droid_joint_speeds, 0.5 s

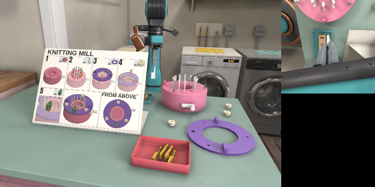R joints -9 -8 100 0 88 82, 570 76 194, 0 0 -100, 96 28 0, 5. Camera 1497 212 399, -92 -20 -35, -21 98 1

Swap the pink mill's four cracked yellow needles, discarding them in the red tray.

[-0.28, 0.11, -0.18, 0.00, 0.07, -1.47, 1.00]
